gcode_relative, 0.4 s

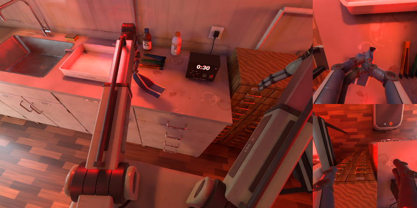R 531 -409 1155, 0 0 -100, 0 100 0, 126, tips 0 -75 146, 12 74 147, -12 74 147. L 655 282 1017, 0 0 -100, 99 -11 0, 0, tips 0 2 142, 12 -7 145, -12 0 143. Camera 31 15 1615, 56 12 -82, 21 -98 0

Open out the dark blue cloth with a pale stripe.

T2 G91 G1 X-20.1 Y22.8 Z-1.5 A-0.1 B0.1 C2.3 S0.0
